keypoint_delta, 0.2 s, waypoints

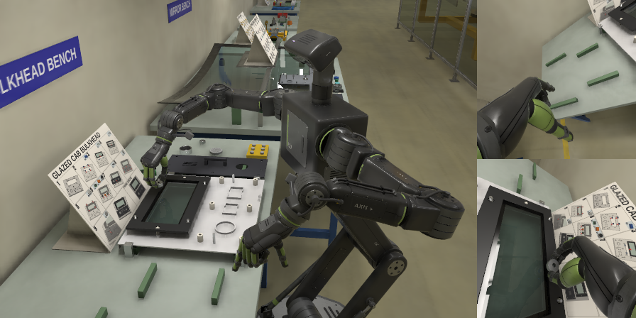R -294 744 1372, 1 100 0, -62 1 -79, 20, tips 15 28 124, 24 65 126, 7 63 125, -10 43 56, -22 42 51. L 39 652 803, 0 100 1, 99 0 11, 69, tips 15 11 123, 15 -103 125, 6 -43 74, -10 -40 66, -22 -39 60. Base. Camera 846, -1 43 90, 100 1 0

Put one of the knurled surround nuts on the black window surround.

R485500447490501488508500511t502517495i498489497m500494498r500500500l501499500 L500500500496500499504500500t500499500i500498500m500500501r500500501l500500501 B500500500
